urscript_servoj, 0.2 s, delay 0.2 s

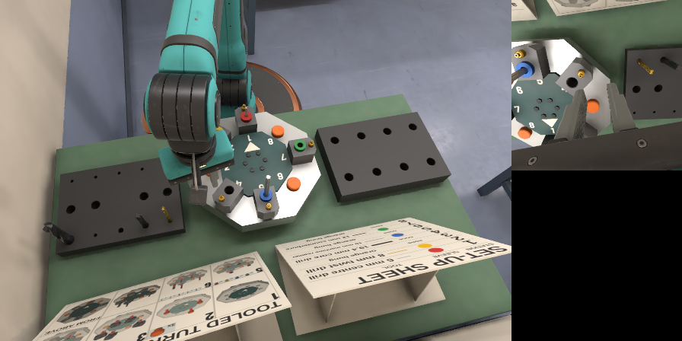R joints 4 -3 98 1 85 156, 626 -39 205, 0 1 -100, 35 -94 -1, 26. Camera 905 34 777, -47 4 -88, 3 100 3
servoj([0.0718, -0.0530, 1.7153, 0.0091, 1.4752, 2.7146])
rq_move(195)

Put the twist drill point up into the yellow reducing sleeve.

servoj([0.2148, -0.0217, 1.7729, 0.0014, 1.3818, 2.6527])
